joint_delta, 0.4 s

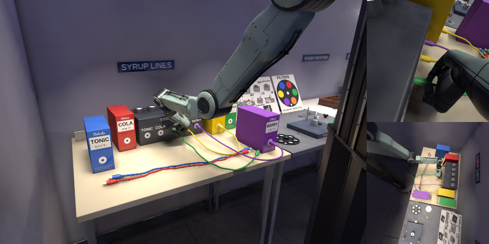R joints 39 34 56 -31 -85 118, 515 -497 893, 29 -17 -94, -84 -52 -17, 0, tips 19 44 128, 25 65 131, 8 55 75, -14 52 67. Torso joints 767. Base. Camera 193 595 1364, 24 -91 -33, -97 -25 -1

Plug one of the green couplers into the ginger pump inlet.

R498486528499492494500t506519489i504480487m500500500r500500500 B500500500
